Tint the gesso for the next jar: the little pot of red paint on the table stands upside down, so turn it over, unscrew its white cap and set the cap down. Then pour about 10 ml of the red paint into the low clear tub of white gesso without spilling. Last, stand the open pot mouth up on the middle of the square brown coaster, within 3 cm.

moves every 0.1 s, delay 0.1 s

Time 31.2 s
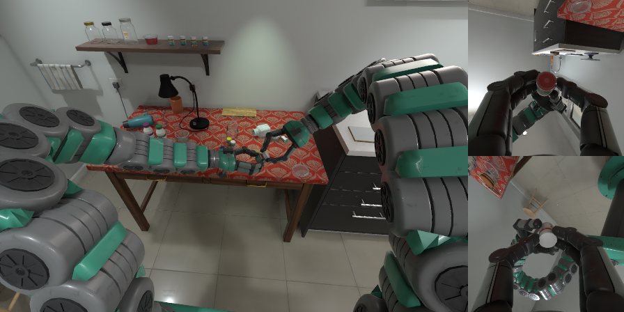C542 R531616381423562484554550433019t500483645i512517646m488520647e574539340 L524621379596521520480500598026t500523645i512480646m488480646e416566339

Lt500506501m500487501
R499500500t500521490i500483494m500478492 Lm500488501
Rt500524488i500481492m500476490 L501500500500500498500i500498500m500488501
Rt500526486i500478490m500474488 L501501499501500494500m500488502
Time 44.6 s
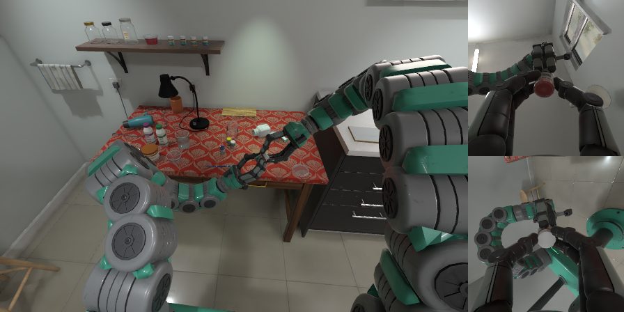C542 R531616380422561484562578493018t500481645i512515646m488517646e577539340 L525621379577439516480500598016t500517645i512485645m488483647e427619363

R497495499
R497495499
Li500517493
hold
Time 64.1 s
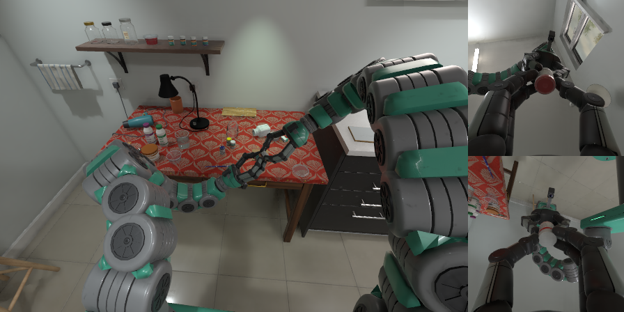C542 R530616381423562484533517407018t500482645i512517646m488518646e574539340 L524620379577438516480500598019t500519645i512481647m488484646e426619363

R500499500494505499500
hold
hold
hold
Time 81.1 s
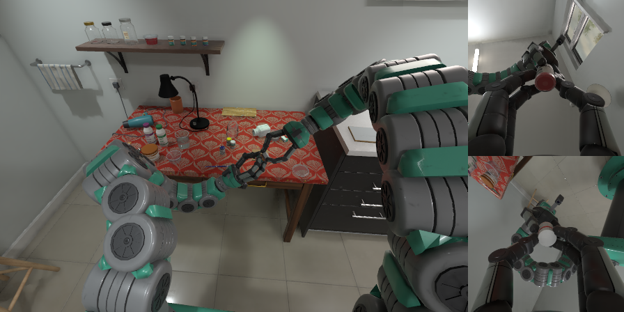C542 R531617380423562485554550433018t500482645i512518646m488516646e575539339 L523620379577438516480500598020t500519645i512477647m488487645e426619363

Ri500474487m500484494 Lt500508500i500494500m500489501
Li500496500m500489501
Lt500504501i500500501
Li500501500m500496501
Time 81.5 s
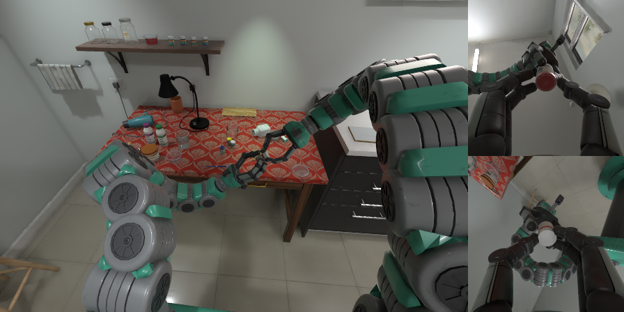C542 R531617380423562485554551433018t500482645i512518646m488516646e575539339 L523621379577438516480500598034t500526645i512473647m488477646e426619363

hold
R500500500499500500500
R500500500495503499500 L501501500499499502500m500499500
R500500500490507498500 L501501500498499504500
R500500501488508497500 L502501500498499506500
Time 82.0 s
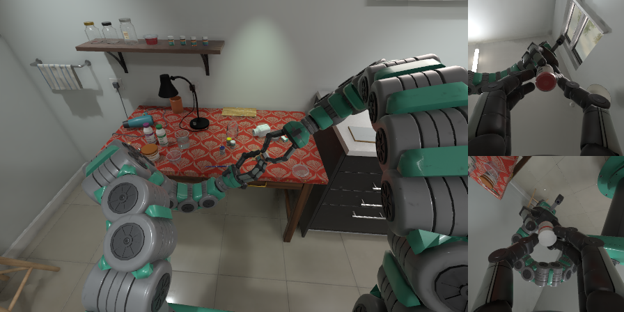C542 R531617380423562484553548430018t500482645i512518646m488516646e575539340 L524621379578439517479500598036t500527645i512474647m488475647e425618362

R500500501488508497500 L502501500498499506500
R500499500493505498500
R500499500 L500500500
L500500500500500501500
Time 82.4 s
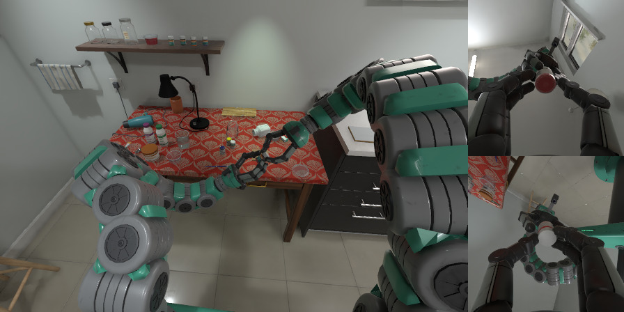C542 R531617380424562482547535419018t500482645i512518646m488516646e575539341 L524621379581445519478502597036t500527645i512474647m488474647e422616360

L500500500
R500500500499501500500
R500500500494504499500 L500501500501500498500
R500500500491507498500 L501502501501500495500
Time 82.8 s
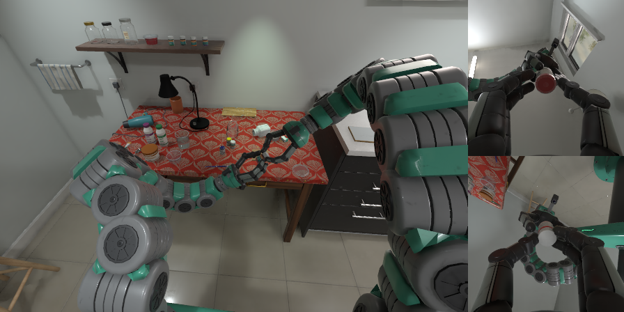C542 R531617380424562483547534418018t500482645i512518646m488516646e575539340 L524621379581445519478502597036t500527645i512474647m488474647e422616360

R500500501493506498500 L502502501501500494500
L501501500502500494500
L501502499501500496500
hold
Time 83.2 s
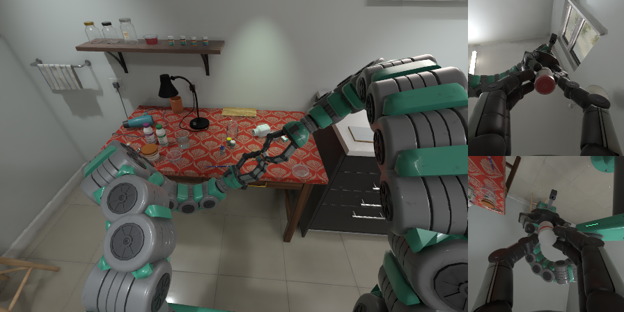C542 R531617381424562482541526413018t500482645i512518646m488516646e574539341 L525622379577439518478501598036t500527645i512474647m488474647e427620363

L500500500
hold
Lt500497500i500503500m500503500
Lt500495500i500505500m500505500
Lt500495500
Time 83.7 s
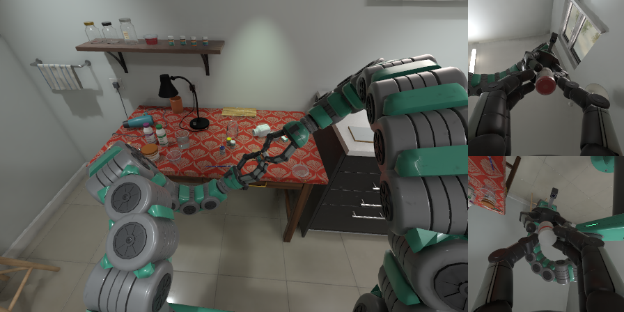C542 R531617381424562482541526413018t500482645i512518646m488516646e574539341 L525622379576438518478501598034t500526645i512475647m488475647e427620363

Lt500495500i500505500m500505500
Lt500495500i500505500m500505500
Lt500495500i500505500m500505500
Lt500499500i500505500m500505500
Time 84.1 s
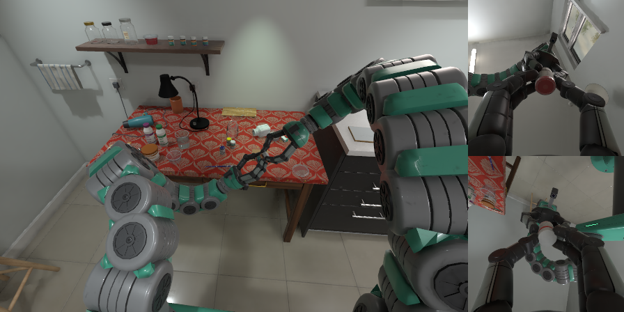C542 R531617381424562482541526413018t500482645i512518646m488516646e574539341 L525622379576438518478501598022t500520646i512481647m488481647e427621363

Lt500499500i500501500m500501500
Lt500488495i500508497m500508497
Lt500477489i500516493m500515493
Lt500470484i500522490m500522490
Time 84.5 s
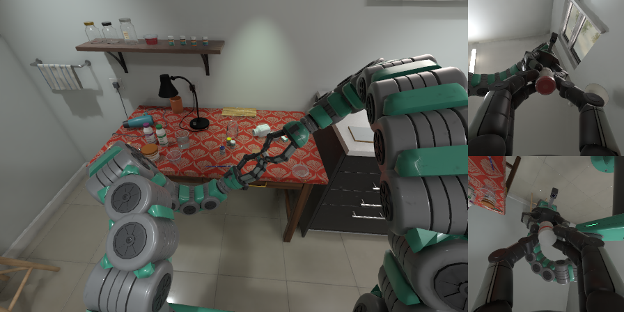C542 R531617381424562482541526413018t500482645i512518646m488516646e574539341 L525622379576438518478501598018t500518645i512482646m488483646e427620363

Rt500527486m500483493 Lt500472485
Li500522491
Lt500473486
hold
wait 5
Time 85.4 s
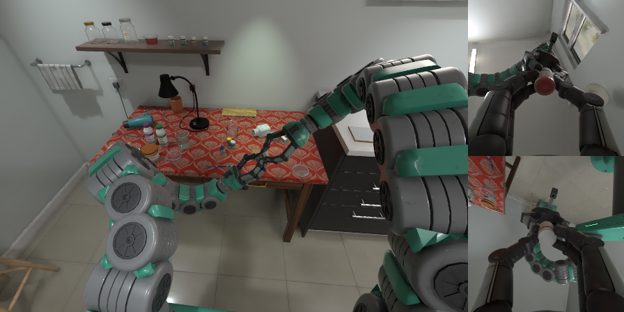C542 R531617381424562482541526413018t500482645i512518646m488516646e574539341 L525622379576438518478501598017t500517644i512483646m488484646e427620363

Lt500483497i500516496m500515496
hold
Li500516495
hold
Lt500481495i500516495
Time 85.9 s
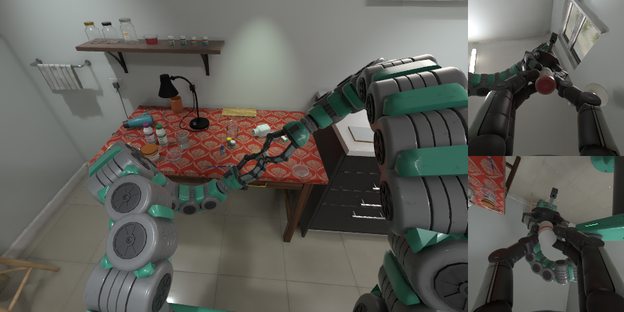C542 R531616381424562482541526413018t500482645i512518646m488516646e575539341 L525622379576438518478501598018t500518647i512483647m488484647e427621363

hold
L501500500
hold
hold
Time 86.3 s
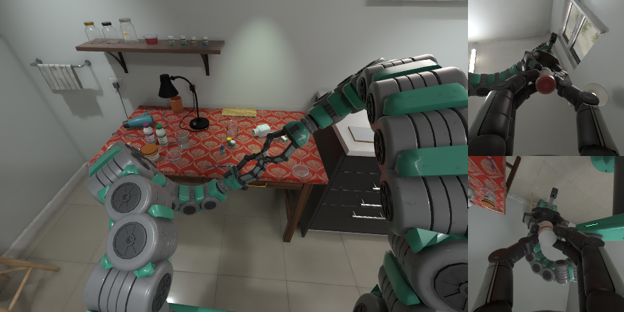C542 R531616381424562483541526413018t500482645i512518646m488516646e575539341 L525622379576438518478501598018t500518649i512483648m488484647e427621363

hold
R498500504
R497500508
hold
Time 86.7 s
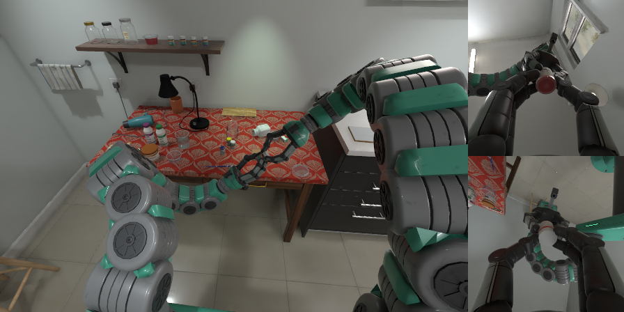C542 R531616382424562482541525413018t500484644i512520646m488517647e575540342 L524622380576438519477502597018t500519649i512484648m488485647e427621363

Rt500525488m500480491
hold
hold
R500500499
R500500495
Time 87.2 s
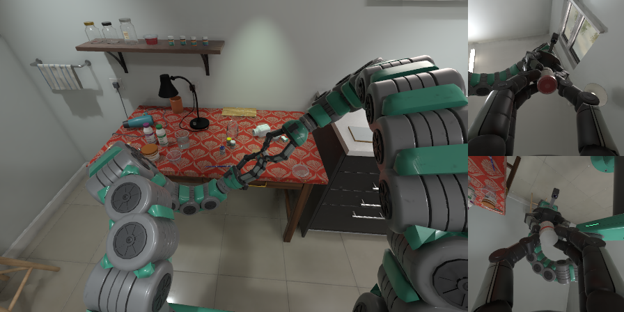C542 R531616382424562482541525413018t500484644i512520646m488518647e575540342 L524622380576438519477502597017t500520649i512485648m488486647e427621362

R500500496
hold
hold
hold
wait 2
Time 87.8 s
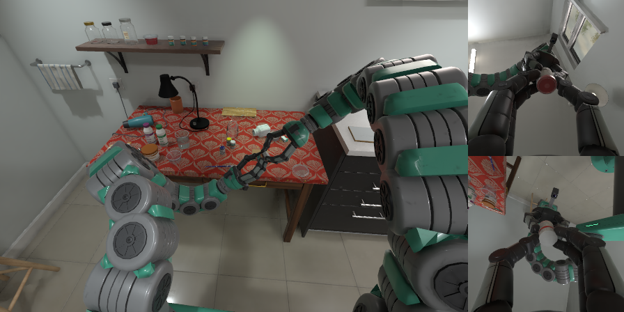C542 R531616381424562483541526413018t500484644i512520646m488517646e575539341 L525622379576438518478501598017t500519649i512484648m488485647e427621363

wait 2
Lt500484495i500512496m500511496
Lt500494499i500505499m500504499
Lt500501500i500499500m500499500
Lt500501500
Lt500502499i500499499m500499499
Lt500502499i500498499m500498499
